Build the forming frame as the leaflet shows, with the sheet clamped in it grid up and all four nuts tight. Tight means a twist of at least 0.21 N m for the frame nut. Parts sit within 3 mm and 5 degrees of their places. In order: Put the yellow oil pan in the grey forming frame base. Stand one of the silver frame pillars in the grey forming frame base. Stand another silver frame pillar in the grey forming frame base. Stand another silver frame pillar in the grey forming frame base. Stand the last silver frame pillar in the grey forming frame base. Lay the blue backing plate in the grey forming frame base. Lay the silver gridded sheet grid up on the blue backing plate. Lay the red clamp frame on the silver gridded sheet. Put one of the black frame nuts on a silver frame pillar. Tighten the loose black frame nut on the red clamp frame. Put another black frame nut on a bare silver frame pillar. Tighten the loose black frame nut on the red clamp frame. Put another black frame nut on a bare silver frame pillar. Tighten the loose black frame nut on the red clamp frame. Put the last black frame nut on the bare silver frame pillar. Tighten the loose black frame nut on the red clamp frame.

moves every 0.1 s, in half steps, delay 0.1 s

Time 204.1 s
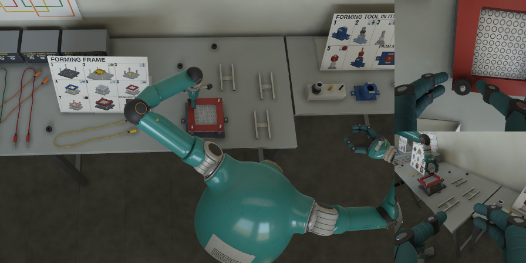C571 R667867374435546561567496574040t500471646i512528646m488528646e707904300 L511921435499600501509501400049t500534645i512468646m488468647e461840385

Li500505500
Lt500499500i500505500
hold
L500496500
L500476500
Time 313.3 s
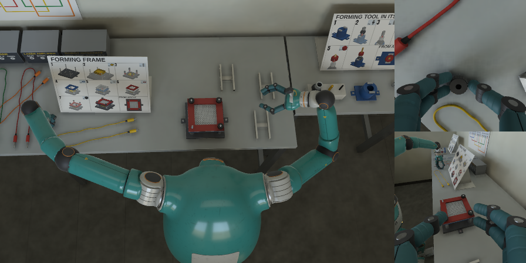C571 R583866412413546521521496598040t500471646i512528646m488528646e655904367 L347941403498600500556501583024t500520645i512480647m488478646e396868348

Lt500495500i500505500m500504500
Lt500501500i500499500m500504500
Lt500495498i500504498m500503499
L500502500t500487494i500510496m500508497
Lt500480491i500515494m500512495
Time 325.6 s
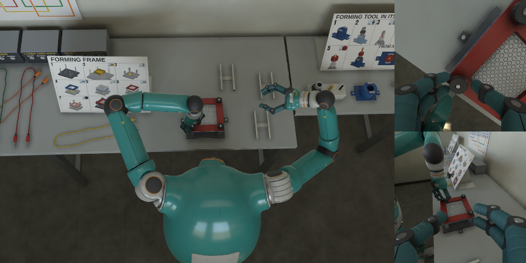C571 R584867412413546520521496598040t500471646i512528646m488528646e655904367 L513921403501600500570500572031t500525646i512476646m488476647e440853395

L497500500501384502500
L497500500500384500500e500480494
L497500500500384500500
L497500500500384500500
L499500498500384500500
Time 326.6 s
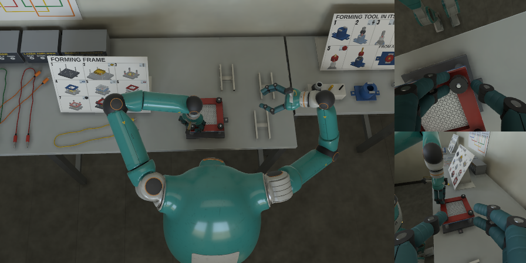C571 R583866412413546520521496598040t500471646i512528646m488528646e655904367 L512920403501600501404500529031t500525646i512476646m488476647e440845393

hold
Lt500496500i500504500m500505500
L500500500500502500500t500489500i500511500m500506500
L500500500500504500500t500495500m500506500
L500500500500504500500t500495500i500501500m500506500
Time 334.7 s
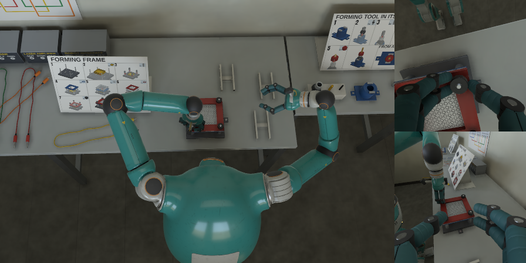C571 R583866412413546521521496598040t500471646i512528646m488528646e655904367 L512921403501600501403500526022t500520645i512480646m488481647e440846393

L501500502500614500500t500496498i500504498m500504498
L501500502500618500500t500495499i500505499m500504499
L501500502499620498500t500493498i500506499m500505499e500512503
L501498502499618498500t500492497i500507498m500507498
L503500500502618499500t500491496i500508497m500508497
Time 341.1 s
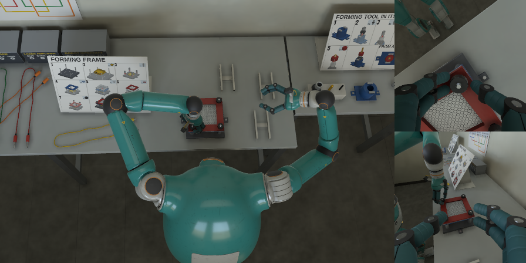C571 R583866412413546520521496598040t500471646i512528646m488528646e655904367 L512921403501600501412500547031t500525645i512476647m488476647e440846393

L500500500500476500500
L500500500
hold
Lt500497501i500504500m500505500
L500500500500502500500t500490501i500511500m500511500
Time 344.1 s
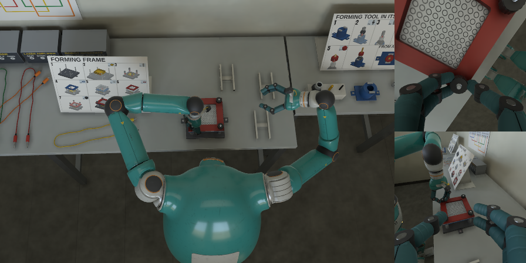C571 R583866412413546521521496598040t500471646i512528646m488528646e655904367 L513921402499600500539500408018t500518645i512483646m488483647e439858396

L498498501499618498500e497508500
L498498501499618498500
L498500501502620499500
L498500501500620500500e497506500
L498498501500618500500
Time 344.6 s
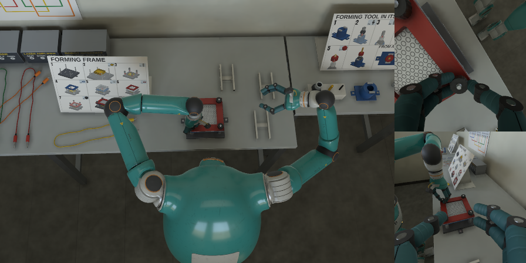C571 R583866412413546520521496598040t500471646i512528646m488528646e655904367 L512921402500600501434501425018t500518645i512483646m488483646e439861396

L500498503500610500500
L500500503500568500500
L498498501500524500500
L500498500
hold
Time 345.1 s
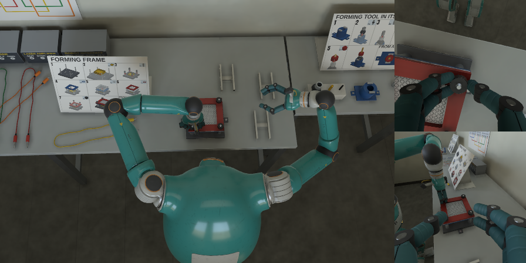C571 R584866412413546521521496598040t500471646i512528646m488528646e655904367 L512921403500600501402500480018t500518645i512483646m488483646e438862396

Lt500489496i500508497m500509497
L500498500500496500500t500496499i500503499m500503499
L500498500500490500500t500501500i500499500m500499500
L500500500500480500500t500502500i500498500m500498500
L500500500500464500500t500503500i500497500m500497500
L500500500500430500500t500504500i500496500m500496500e503488500
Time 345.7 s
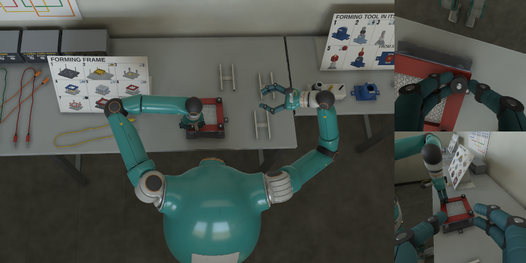C571 R583866412413546521521496598040t500471646i512528646m488528646e655904367 L512921403500600501404500472022t500520646i512481647m488481647e438862396

L502500499500400500500t500505500i500495500m500495500
L503500497500386500500t500503500i500497500
L503500497498384501500m500498500
L502500499498384501500e503488500
L502500499500382500500
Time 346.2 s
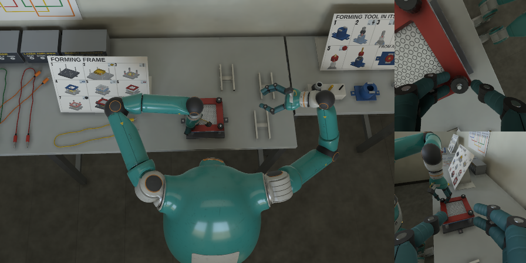C571 R583866412413546521521496598040t500471646i512528646m488528646e655904367 L512921402499600500462500407031t500525646i512476647m488476647e439860396

L501500502500382500500
L501500502500384500500
L501500502501382502500e504486499
L503500500501382502500
L501500502500384500500
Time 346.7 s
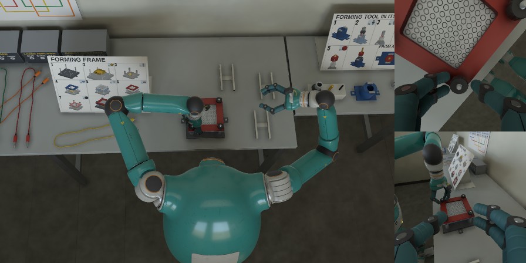C571 R583866412413546521521496598040t500471646i512528646m488528646e655904367 L513921403499600500566500425031t500525646i512476647m488476647e439857396

L501500502500384500500
L500500503500384500500e503486497
L500500503498384501500
L500500503500384500500
L498500501501382502500
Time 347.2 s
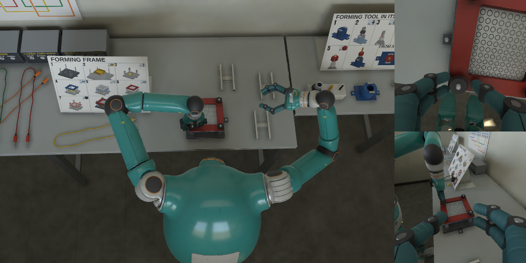C571 R583866412413546521521496598040t500471646i512528646m488528646e655904367 L513921403500600499597500525031t500525646i512476647m488476647e440854395

L497500500501382502500e499482496
L498500501500382500500
L498500501500382500500
L497500500498384501500
L497500500498384501500
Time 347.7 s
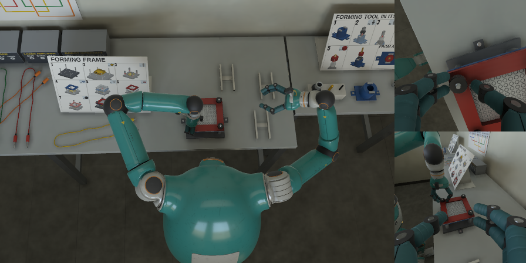C571 R584867412413546521521496598040t500471646i512528646m488528646e655904367 L513921404501600500521500598031t500525646i512476647m488476647e440851395

L497500500501382502500e502482496
L499500498501382502500
L499500498500392500500
L499500498500432500500
L500500500500476500500
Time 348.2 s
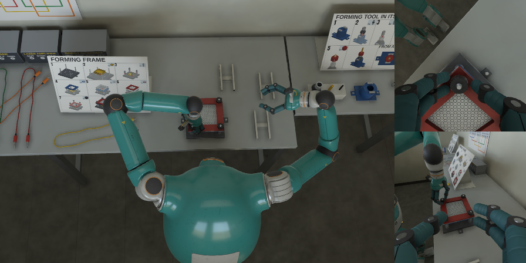C571 R584866412413546520521496598040t500471646i512528646m488528646e655904367 L512921403501600501423500564031t500525646i512476647m488476647e440848394

L500500500
hold
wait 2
L500502500
hold
hold
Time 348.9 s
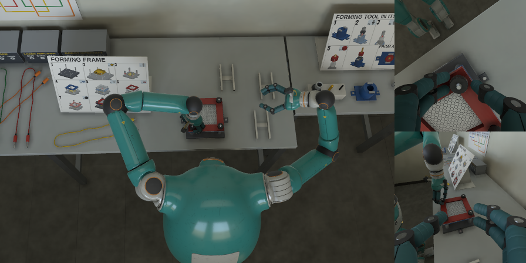C571 R583866412413546521521496598040t500471646i512528646m488528646e655904367 L512921403501600501417500556031t500525646i512476647m488476647e440848394

hold
Lt500494500i500505500m500506500
hold
Lt500494500i500505500m500506500
Lt500494500i500505500m500506500
Lt500499500i500505500m500501500
Lt500494498i500504499m500505498
Lt500485493i500511496m500512495
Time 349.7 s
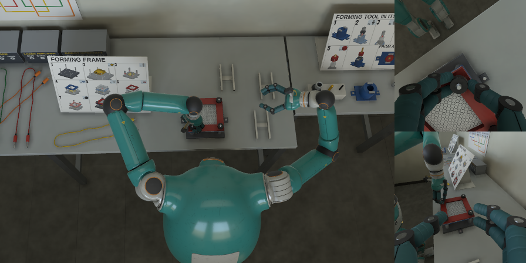C571 R584866412413546521521496598040t500471646i512528646m488528646e655904367 L512921403501600501417500556019t500519646i512482647m488482647e440848394

Lt500476488i500517492m500519492
L500500500500508500500t500475487i500519492m500520492
L500500500500524500500t500475488i500519492
L500498500500552500500e500500500
L501498502500588500500
L501498502500610500500
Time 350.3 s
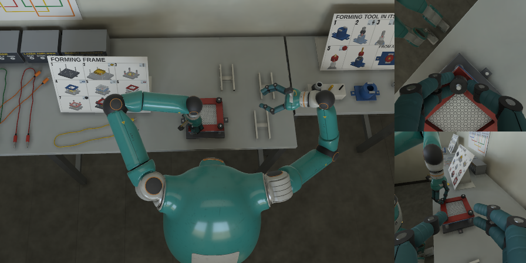C571 R584867412413546520521496598040t500471646i512528646m488528646e655904367 L512921403501600500437500578017t500517645i512483646m488483646e440848394

L503498500500616500500e500508503
L503500500499618498500
L503498500499618498500
L502498499502618499500
L502498499502618499500e498506501
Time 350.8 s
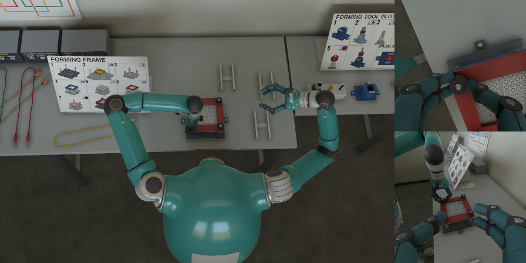C571 R583867412413546521521496598040t500471646i512528646m488528646e655904367 L513922403500600499540500592017t500517645i512483646m488483646e440852395

L502498499500620500500
L502498499500620500500
L500498500499618498500
L498498501499618498500e498508501
L497498503500620497500
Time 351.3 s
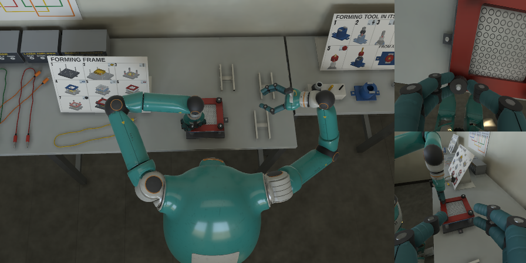C571 R583866412413546521521496598040t500471646i512528646m488528646e655904367 L513922403500600499600500503017t500517645i512483646m488483646e440855396

L498498504502618499500
L498498507502618499500e500506500
L499498508502618499500
L502498509502618499500
L504498507500618500500
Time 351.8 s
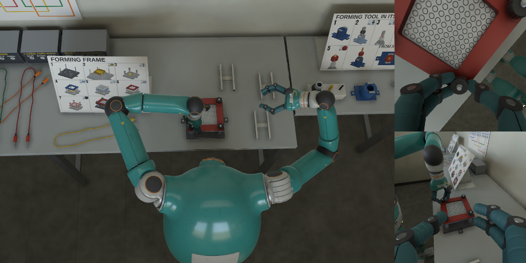C571 R583866411413546521521496598040t500471646i512528646m488528646e655904367 L513922403499600500547500412017t500518645i512484646m488484646e439858396

L504498507500610500500e503504503
L505498506500596497500e500498500
L507498505500582497500
L507498505502568499500
L508498503502548499500
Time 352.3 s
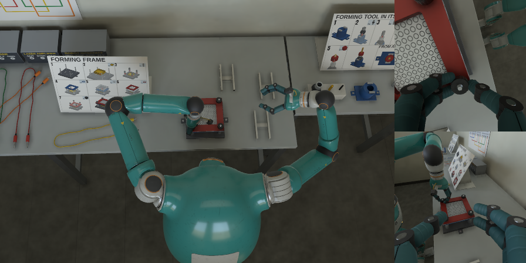C571 R583866412413546521521496598040t500471646i512528646m488528646e655904367 L512922403499600500460500408017t500519646i512484646m488485646e440860396

L511498501500524497500t500473487m500514494
hold
hold
hold
L508498501500518497500
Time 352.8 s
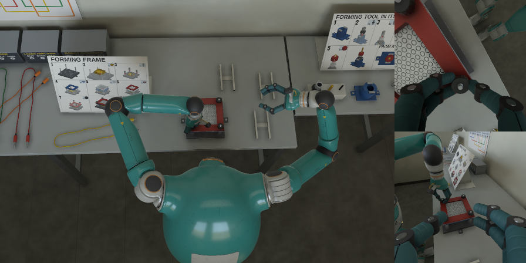C571 R583866412413546521521496598040t500471646i512528646m488528646e655904367 L512922403499600500446500416017t500519646i512484646m488486646e439860396

L510498499500536497500
L510498499500544500500
L508498501500544500500i500515494
L507498499500544497500
L507498499500546497500
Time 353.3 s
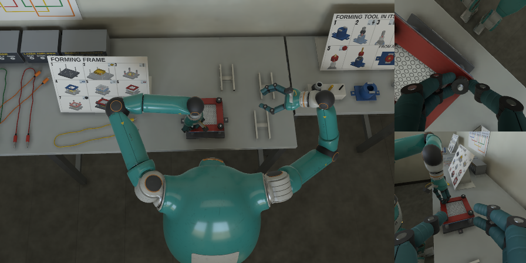C571 R583866412413546521521496598040t500471646i512528646m488528646e655904367 L512922403499600500422499438017t500519646i512485646m488485646e440861397

L507500499500548497500e503498500
L505500503502546499500i500510496m500519492
L504498505500544500500
L502498506500542500500i500507497m500520491
L504500505502528499500
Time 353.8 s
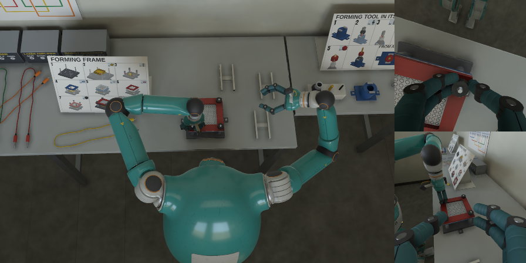C571 R583866411413546521521496598040t500471646i512528646m488528646e655904367 L513922402499600500403499475016t500519646i512489644m488483647e439862397

hold
hold
hold
L504500505t500479490i500507497m500515494
L503500503499498498500t500493497i500503499m500505498
L501500504499484498500t500501500i500499500m500499500
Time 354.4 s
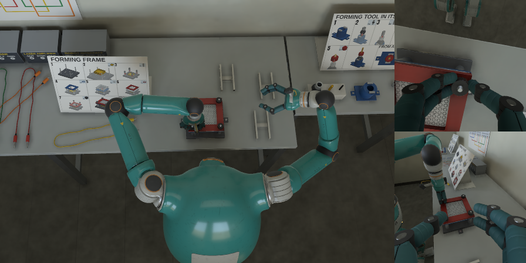C571 R583866412413546521521496598040t500471646i512528646m488528646e655904367 L512922402499600501401500483017t500519646i512487645m488483646e439862396

L501500504500464500500t500502500i500498500m500498500
L498500504501430502500t500503500i500497500m500497500
L498500501500400500500t500503500i500497500m500496500e499488498
L497500500500388500500t500506500i500490501m500493500
L499500498500386500500i500489501
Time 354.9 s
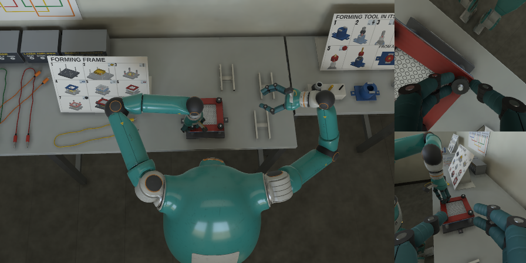C571 R584867412413546520521497598040t500471646i512528646m488528646e655904367 L512922403500600500428500430026t500524646i512483645m488479647e439861396

L500500497500386500500t500503499i500492501
L502500499500392500500i500497501
L502500499500434500500
L500500500500476500500e504492499
hold
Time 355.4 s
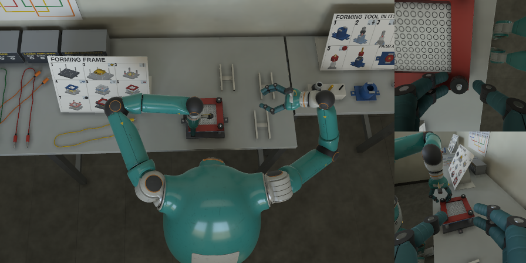C571 R583866412413546521521496598040t500471646i512528646m488528646e655904367 L512921402500600500504500400037t500528645i512474647m488474647e439860396

L500500500
Lt500497500i500505500m500504500
Lt500496500m500505500
Lt500496500i500506500m500505500
Lt500496500i500506500m500505500
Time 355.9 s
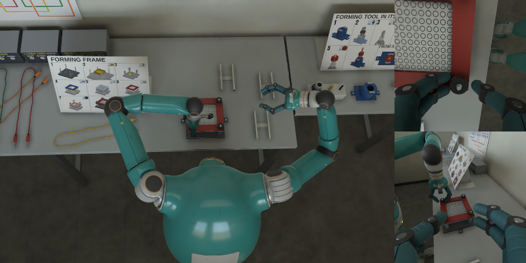C571 R583867412413546520521496598040t500471646i512528646m488528646e655904367 L512922402500600500504500400030t500525645i512478647m488478647e439859396

Lt500496500i500505500m500505500
Lt500496501i500506500m500505500
Lt500496501i500501500m500505500
Lt500496500m500500499
Lt500495498i500506498m500504498
Lt500487494i500514495m500511496
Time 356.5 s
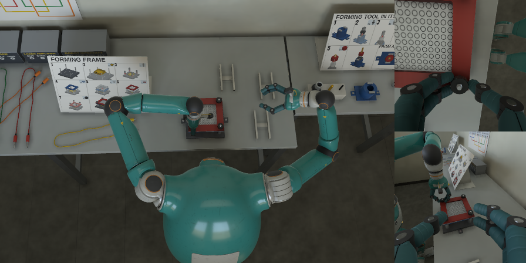C571 R583866412413546521521496598040t500471646i512528646m488528646e655904367 L512921402500600500504500400021t500519646i512482647m488481647e439859396

Lt500483492i500518493m500516494
L501500502498502501500
L504498505t500483493m500515495
L505498506500502500500
L504498507502504499500t500481492m500515495
L505498506502516499500t500478490i500517494m500516494
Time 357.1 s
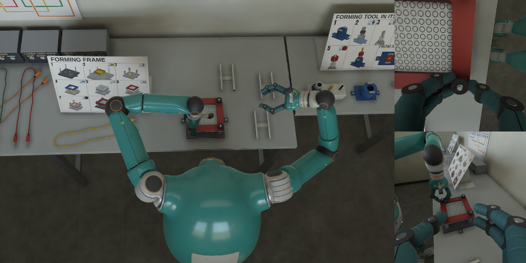C571 R583866412413546521521496598040t500471646i512528646m488528646e655904367 L513922403499600499503499400017t500519645i512485646m488484646e440859396

L505498506502530499500t500475488i500518493m500518493
L504498505502538499500
L505500503502542499500m500517493
L505500503502544499500
L505500503500544500500
